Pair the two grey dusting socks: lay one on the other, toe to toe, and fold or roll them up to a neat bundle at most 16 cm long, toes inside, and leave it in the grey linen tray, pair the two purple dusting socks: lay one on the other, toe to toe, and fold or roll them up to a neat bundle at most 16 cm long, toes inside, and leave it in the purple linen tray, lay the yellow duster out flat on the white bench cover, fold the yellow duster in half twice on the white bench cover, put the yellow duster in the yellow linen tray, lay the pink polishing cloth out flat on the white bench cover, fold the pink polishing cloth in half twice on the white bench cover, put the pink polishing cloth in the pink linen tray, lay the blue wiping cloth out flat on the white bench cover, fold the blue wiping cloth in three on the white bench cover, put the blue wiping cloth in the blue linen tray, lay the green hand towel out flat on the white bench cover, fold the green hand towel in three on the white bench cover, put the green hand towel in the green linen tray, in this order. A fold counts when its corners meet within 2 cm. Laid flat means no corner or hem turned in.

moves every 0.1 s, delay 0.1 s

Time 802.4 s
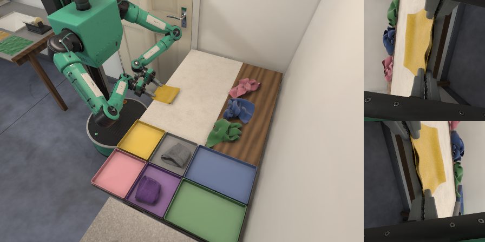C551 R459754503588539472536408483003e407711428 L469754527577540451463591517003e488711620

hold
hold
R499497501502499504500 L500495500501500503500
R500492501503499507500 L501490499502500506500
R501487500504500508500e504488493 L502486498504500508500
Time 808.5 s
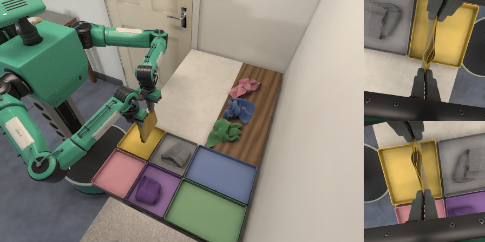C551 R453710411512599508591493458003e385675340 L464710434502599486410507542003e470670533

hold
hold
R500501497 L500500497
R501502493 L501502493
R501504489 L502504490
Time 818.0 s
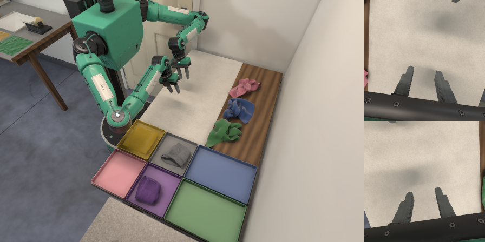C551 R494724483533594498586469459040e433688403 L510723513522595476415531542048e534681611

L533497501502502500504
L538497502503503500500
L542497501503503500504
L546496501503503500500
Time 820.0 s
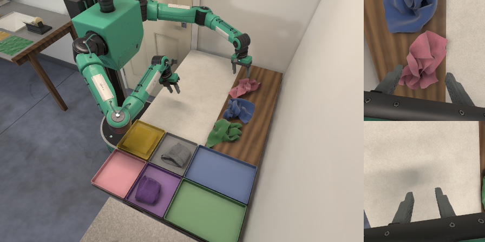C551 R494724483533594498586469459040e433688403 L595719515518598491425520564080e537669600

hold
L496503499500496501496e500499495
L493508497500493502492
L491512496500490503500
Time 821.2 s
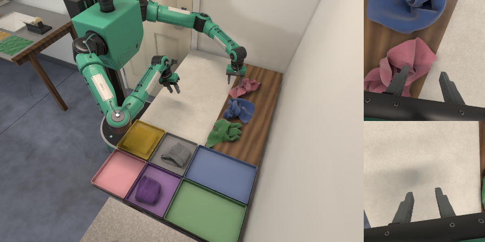C551 R494724483533594498586469459040e432688403 L586736512508600499404508526058e535677593

L493523499500487504496e497510490
L495521500500491502500
L497518500500495501495
L498515500
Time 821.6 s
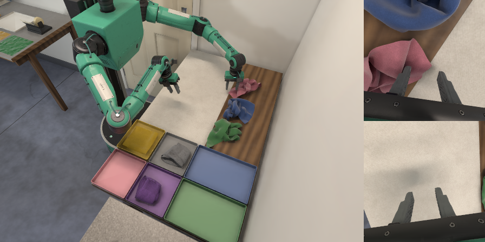C551 R494724483533594498586469459040e432688403 L584746511502600500400502507050e534681590

L498512500
L499507500
L499502501
hold
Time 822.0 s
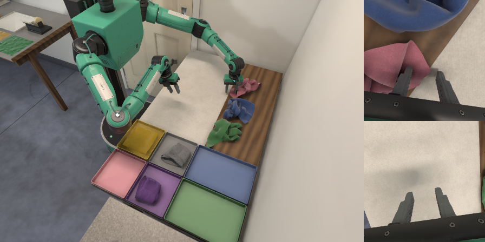C551 R494724483533594498586469459040e432688403 L584752511502600500400502505045e533684589

hold
L499502500
L499505500
L499507500
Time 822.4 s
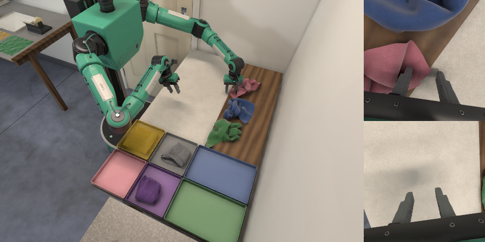C551 R494724483533594498586469459040e432688403 L583752511502600500400502506045e533685589

L499506500500500500494
L500504500
L501501500500500500494
L502500500
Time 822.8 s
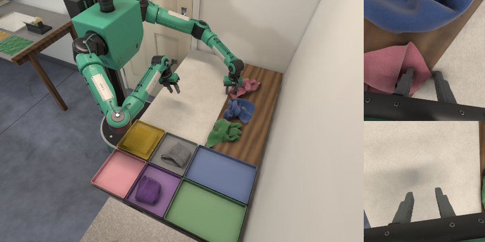C551 R494724483533594498586469459040e432688403 L584755511502600500400502506039e533686589

L502500500500500500493
L503500500
L503500501500500499495
L503500501
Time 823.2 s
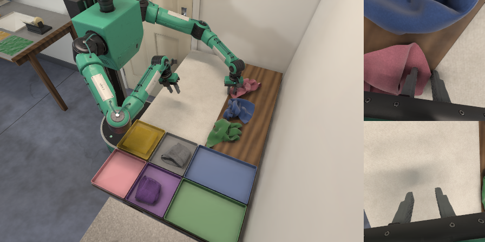C551 R494724483533594498586469459040e432688403 L585755510502600500400502506025e533686587

L503500501500500499494
L503500500
L503500500500500499496
L504500500
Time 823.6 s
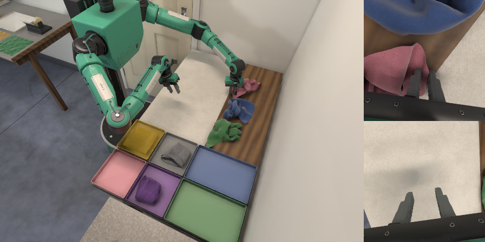C551 R494724483533594498586469459040e432688403 L586755510503600500400503506009e532686587

L503500501500500499500
L502500501
hold
L500500501500500499495
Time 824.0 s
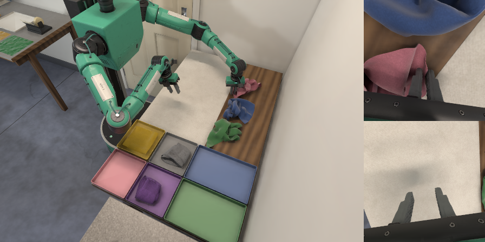C551 R494724483533594498586469459040e432688403 L588755510504600500400504506009e532685586

hold
hold
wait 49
L499495502
L499489503499501499500
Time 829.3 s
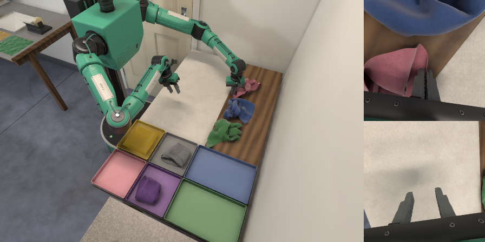C551 R494724483533594498586469459040e432688403 L588755510504600500400504506002e533685586

L500482504499501497500
L501479504498501497500
L500475504498501497500
L500473505498502496500e504487513
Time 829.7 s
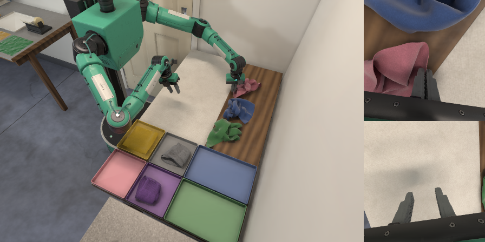C551 R494724483533594498586469459040e432688403 L588749511507600498401507507002e534683590

L499470505498502496500e504485514
L499468506498502496500
L498465507497502495500
L498464507497503495500
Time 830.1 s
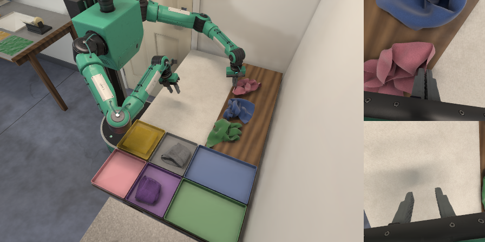C551 R494724483533594498586469459040e432688403 L588737513513599495401513509002e535678598

L498461508497503494500
L497458508498503493500
L494456508498503492500
L492455508498504492500e501481517
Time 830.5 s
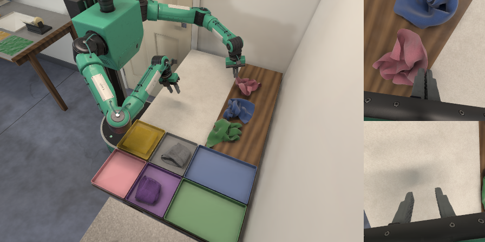C551 R494724483533594498586469459040e432688403 L588721516522597490403523513002e536672606

L490455508497504492500e500480518
L488453508497504492500
L486452508497504492500
L484454509498503491500
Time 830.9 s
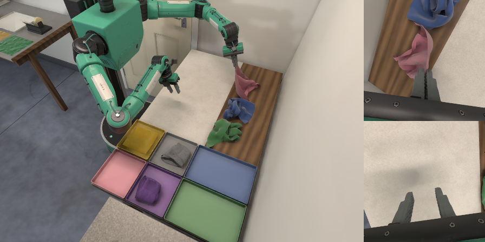C551 R494724483533594498586469459040e432688403 L584702520532593485408535517002e536664615

L482456509498503491500
L480456507498504492500
L478459506498504492500
L476462504499504493500e497483510
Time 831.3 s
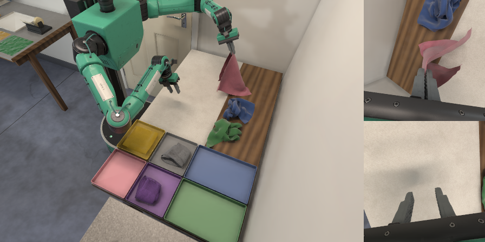C551 R494724483533594498586469459040e432688403 L577684523543588480414547520002e534658622

L475463507499503493500
L498501503500500500500 B500500500
L499500503
hold
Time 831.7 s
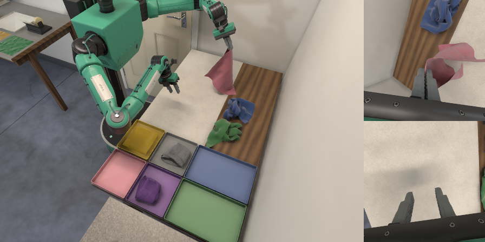C551 R493723482533594498586469459040e432688403 L573678522547586479417551522002e534656624

hold
hold
hold
B500498500
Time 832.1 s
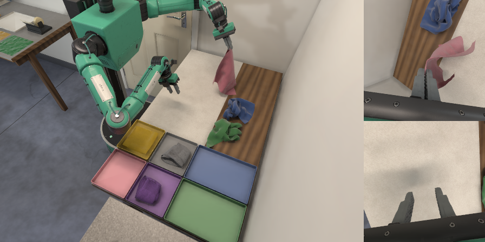C551 R493724482533594498586469459040e432688403 L573678522547586479417551522002e534656624

B498487500
B496471500
B494456499
B494449499
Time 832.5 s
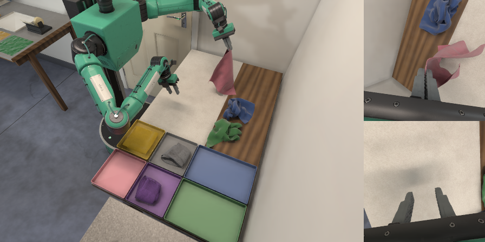C551 R490724477533594497586469460040e426688394 L570679519546586478416550521002e528656615

B494449499
B495457499
B496473500
hold
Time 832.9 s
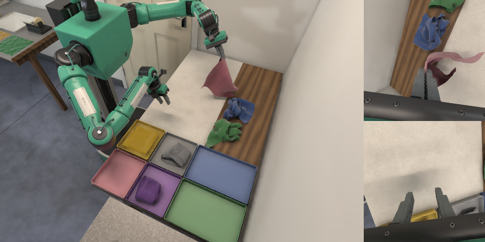C551 R479724459534594498586469459040e418688381 L558678500547586479417551522002e520656602

hold
hold
hold
hold
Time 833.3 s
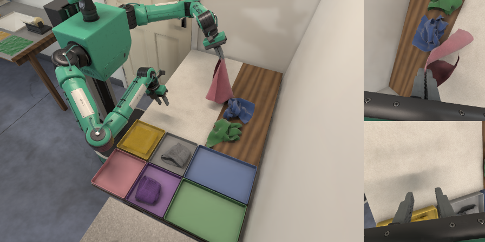C551 R479724459533594498586469459040e417688379 L558678500546586478416550521002e518656600

hold
hold
hold
hold
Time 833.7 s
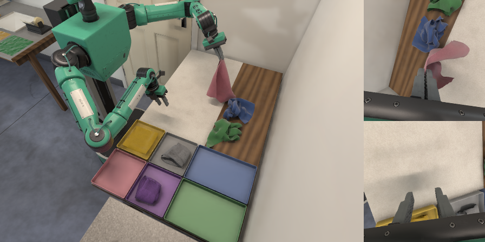C551 R478724458533594498586469459040e417688379 L558678499546586478416551522002e519656600

hold
hold
hold
hold
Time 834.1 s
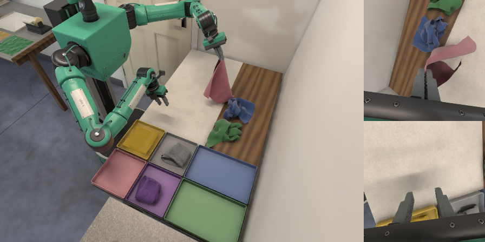C551 R478724458533594498586469459040e417688379 L558678499546586478416551522002e519656600

hold
R499499500502502501504 L496498501
R500500500503505501500 L493497502
R500500499504507502500 L491495503
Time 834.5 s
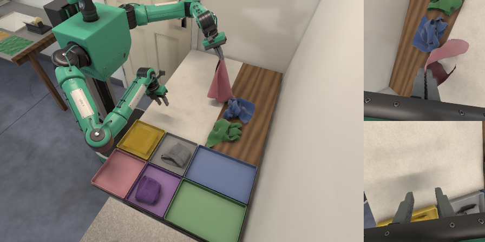C551 R478724459533594499586470458043e416688379 L557678499546586478416551522002e519656600

R501499499504507502500 L489495503500501499500
R501499499505508503500 L486494504
R500500500506509503500 L484494505501501499500
R500500499507510503500 L482492505501501500500
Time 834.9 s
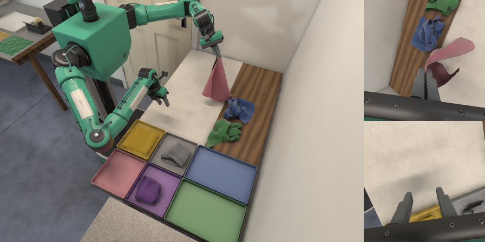C551 R479724458529596502581477446044e416690379 L552676501547585478417551522002e518655602

R500500499507511503505 L480491505501502500500
R501500499507512504500 L479491505
R502500500508512504500 L478491506500501499500
R502500500508513504500 L479491507500501499500
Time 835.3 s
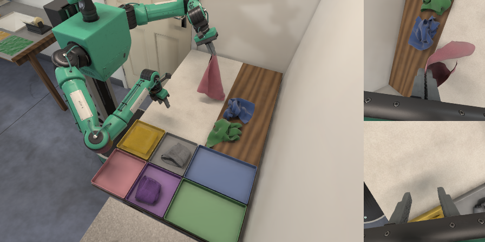C551 R479724458525597507573485433049e415691379 L546674503547586478418551525002e517654603

R502500499509514504500 L479491507501502499500
R502500499509514505500 L480493506
R502499499509514505500 L482494505
R502499500509514505500 L484495505501501500500
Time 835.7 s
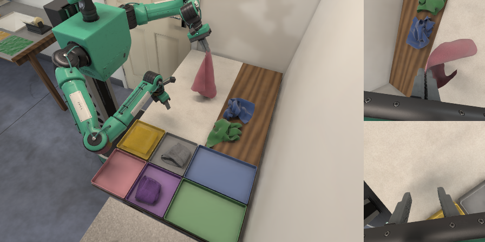C551 R481725457521597514559499419049e413694380 L537670505548585478419552526002e517652606

R503500500510515504505 L486495504
R502501501510515505500 L489495503500501499500
R503500500510515505500 L492496502
R503499500510515505500 L495497501e500497500
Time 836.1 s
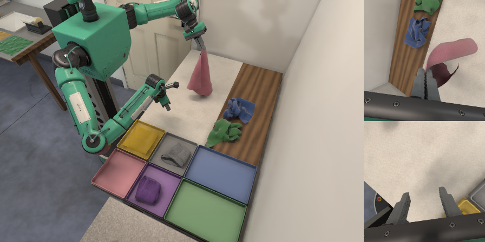C551 R482725457517595525537517409054e410698380 L531668507548585477420553528002e516651607

R503499500510515505500 L497498500e500496499
R503499500509515504500
R503500499509515504500
R503499499509515504500
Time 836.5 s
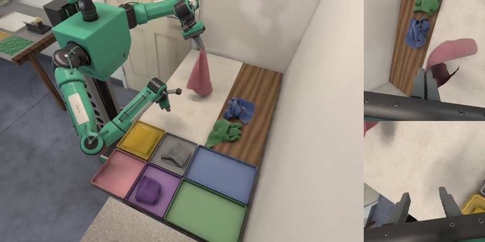C551 R484725457517593533518530406054e408700380 L531668507548585477420553528002e516650607

R503500499509514505504
R502500500509513505500
R503499499508513504500
R502499499507512503500
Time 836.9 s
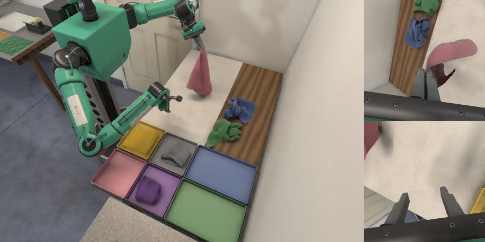C551 R485725457518589541496543410058e405703380 L531668507548585477420553528002e516650607

R502499500507511503500
R501500500507510503500
R502500500506509503500
R502498499506508503500
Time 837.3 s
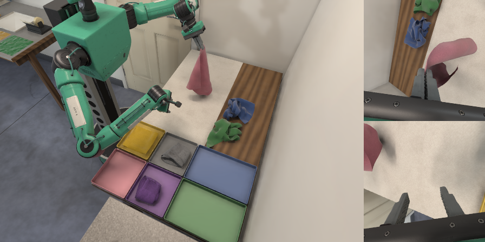C551 R487725457521586547479551417058e402706380 L531668507548585477420553528002e516650607

R502498499505508503505
R501499499504507502500
R501499500504506501500
R500499501502504501497
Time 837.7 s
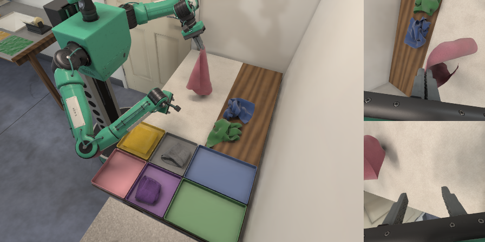C551 R488725456523583551468556424063e400707381 L531668507548585477420553528002e516650607

hold
R499500500500500500500
hold
R499499500
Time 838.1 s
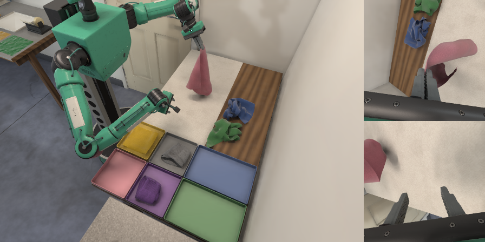C551 R488725456524582552465557426060e399708381 L531668507548585477420553528002e516650607

hold
hold
hold
hold
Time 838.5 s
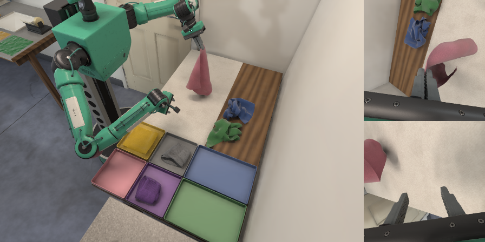C551 R488725456524582552465557426060e399708381 L531668507548585477420553528002e516650607

hold
hold
hold
hold
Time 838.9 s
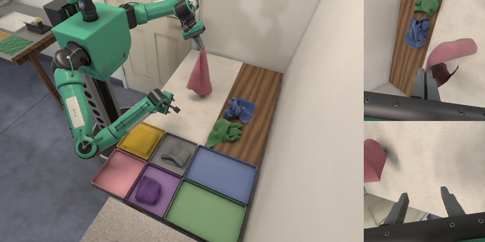C551 R488725456524582552465557426060e399708381 L531668507548585477420553528002e516650607

hold
hold
hold
hold
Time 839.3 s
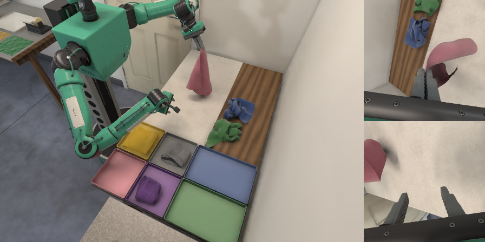C551 R488725456524582552465557426060e399708381 L531668507548585477420553528002e516650607

hold
hold
hold
hold
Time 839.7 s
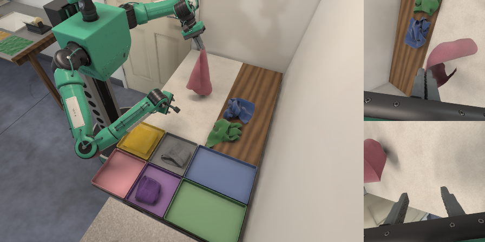C551 R488725456524582552465557426060e399708381 L531668507548585477420553528002e516650607

hold
hold
hold
hold
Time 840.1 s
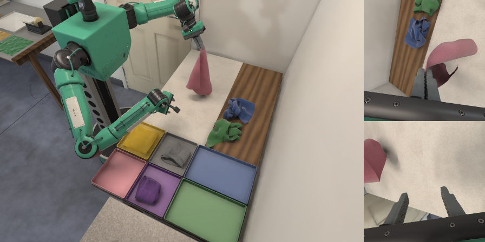C551 R488725456524582552465557426060e399708381 L531668507548585477420553528002e516650607

hold
R500499506498500497503
R500498511496500495500
R500496516495500493494
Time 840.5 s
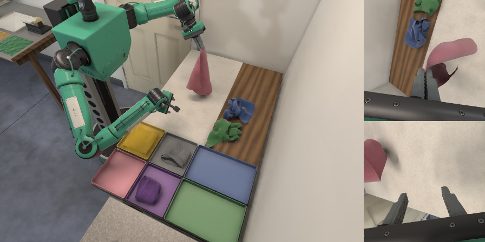C551 R488725458527583549467556424063e400708381 L531668507548585477420553528002e516650607

R500495517494500492493
R501496519493501491500
R502496520492501490500
R503496523492500489500e516502508
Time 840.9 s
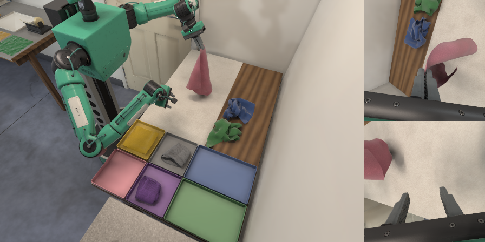C551 R489723466538583541473552419056e404709384 L531668507548585477420553528002e516650607

R504495526491500488500
R505494527490501487503
R506493528490501486497
R507494528490501486500
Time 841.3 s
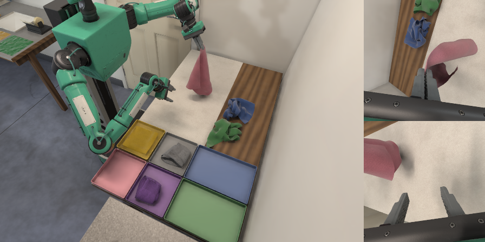C551 R491722475551580531480546413059e411710387 L531668507548585477420553528002e516650607

R508495530489501486500
R510496530488501486500
R511496530489501485497
R511495529489501485507e525503526
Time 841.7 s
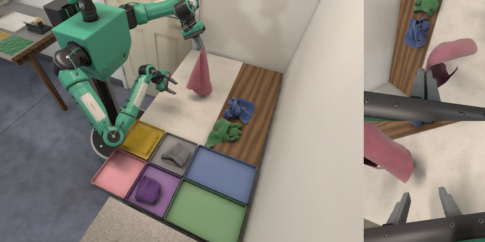C551 R495720488567572518487535407050e421713398 L531668507548585477420553528002e516650607

R511494529489500485500e526500527
R511494528489500486500e524499527
R512496527490501486500e522500528
R513496525490501487500e520498526
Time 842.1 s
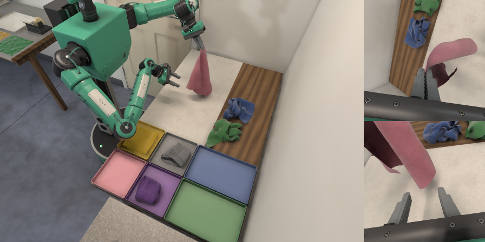C551 R501718500581558507493522403050e432714409 L531668507548585477420553528002e516650607

R513496523491501488496e519497525
R513495521492501489500
R512496519492500489500
R511496517492500490500
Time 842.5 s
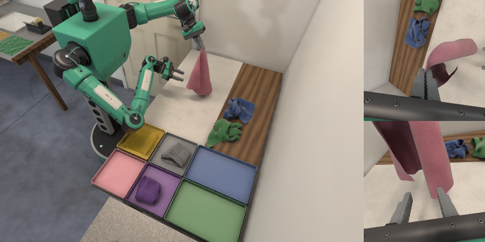C551 R507717510590544499494510401046e440713420 L531668507548585477420553528002e516650607

R510497515494500492500
R509497513495500493500
R507498510495500494503e508495510
R503498506497500496500e506495506
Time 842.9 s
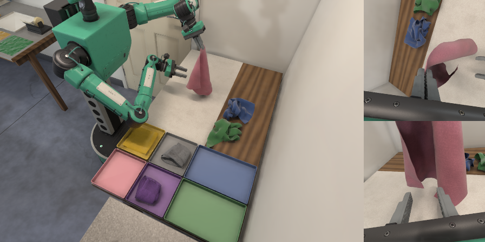C551 R511716516594533495494501400046e444712427 L531668507548585477420553528002e516650607

R500499501499500498495
hold
hold
hold
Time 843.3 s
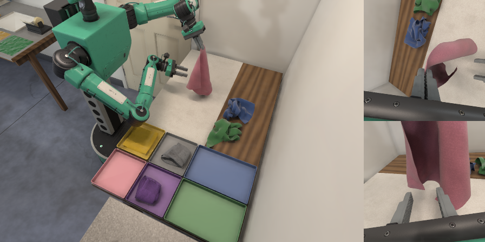C551 R512716517595530495494500400044e446711429 L531668507548585477420553528002e516650607

R499499500
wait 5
R499499499
hold
hold
R498498499
hold
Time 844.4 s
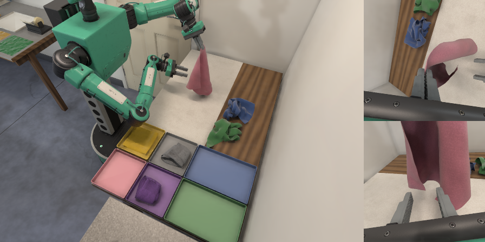C551 R512716517595531495495500400044e446711429 L531668507548585477420553528002e516650607

R499499499500500500497
R503501499500497500500
R507502499500493499497
R510503498501489498500
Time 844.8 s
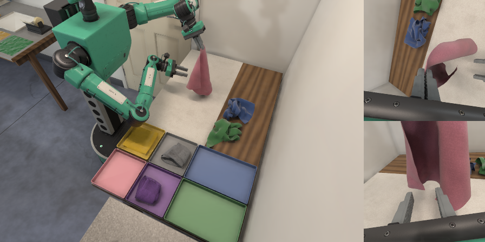C551 R513716517595530497497500400038e445710426 L531668507548585477420553528002e516650607

R512504498501487498497
R515504499500485498500e496486475
R517505501500484497500e497484476
R518506502500486498500
